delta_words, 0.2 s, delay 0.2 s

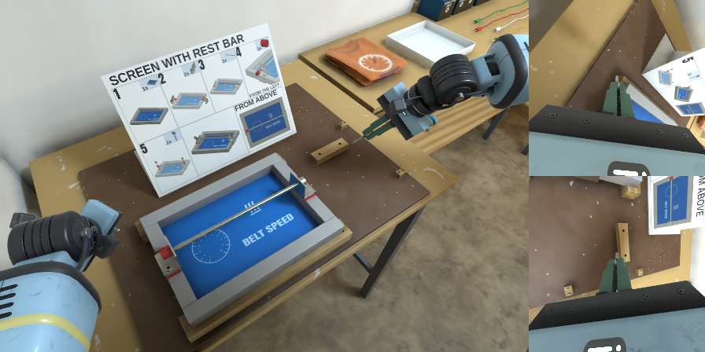R 244 543 584, -52 83 20, -57 -51 64, 4. L -307 549 321, -13 82 55, 51 -42 75, 3. Base. Camera 1532, -1 77 64, 100 2 0

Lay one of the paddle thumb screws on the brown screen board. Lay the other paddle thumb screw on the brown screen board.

R right 14 down 11 away 7 tipnear 7 cw 13 tipleft 8 close 4 L left 9 down 12 away 13 tipaway 3 cw 10 tipleft 9 close 3 B500500500
